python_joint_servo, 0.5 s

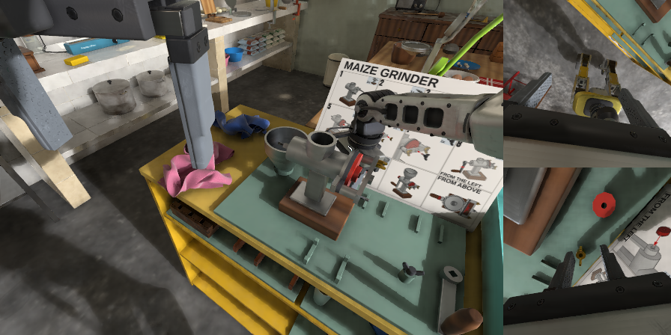R joints 91 10 -125 43 -62 68 -87, 595 -152 33, 0 0 -100, 92 40 0, 42. L joints 114 38 -61 122 -47 113 -82, 245 134 369, 0 0 -100, 0 -100 0, 110. Torso joints 430. Base. Camera 122 15 470, 73 13 -67, 18 -98 0
right.servo_j([1.595, 0.176, -2.184, 0.747, -1.080, 1.193, -1.520])
right.gripper.move(0.042)
left.servo_j([1.990, 0.669, -1.060, 2.137, -0.821, 1.973, -1.424])
left.gripper.move(0.110)
torso.move(0.430)
base.move(0.000, 0.000, 0.000)

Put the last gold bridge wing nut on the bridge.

right.servo_j([1.584, 0.173, -2.185, 0.741, -1.082, 1.185, -1.513])
right.gripper.move(0.002)
